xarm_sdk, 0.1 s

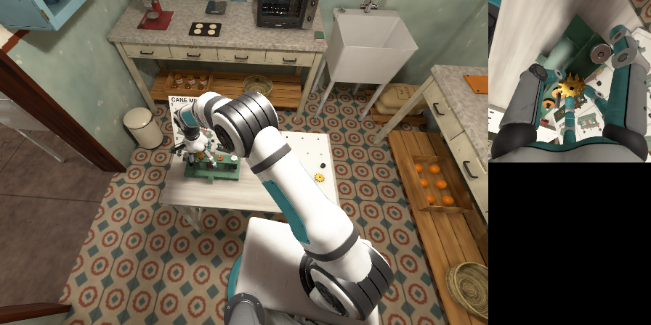R 457 503 118, 0 0 -100, 99 -14 0, 43, tips 0 -24 146, 89 -29 145, 19 26 146, -19 26 146, -89 -29 145. Base. Camera 8 205 926, 49 10 -87, 20 -98 0
arm.set_servo_cartesian([457.0, 502.9, 118.4, 179.7, 0.2, 81.9])
arm.set_gripper_position(230)
arm.move_thumb(0.0, -23.7, 146.1)
arm.move_index(89.4, -28.6, 144.9)
arm.move_middle(18.6, 26.1, 146.2)
arm.move_ring(-18.7, 26.3, 146.2)
arm.move_little(-88.8, -29.2, 144.6)
base.move(0.0, 0.0, 0.0)

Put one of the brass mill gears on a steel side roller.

arm.set_servo_cartesian([457.2, 502.8, 117.2, 179.7, 0.2, 81.9])
arm.set_gripper_position(150)
arm.move_thumb(0.0, -15.6, 142.6)
arm.move_index(90.1, -29.3, 145.0)
arm.move_middle(4.7, 18.1, 140.2)
arm.move_ring(-5.7, 19.4, 141.2)
arm.move_little(-88.8, -29.3, 144.5)
base.move(-0.1, 0.1, 0.0)
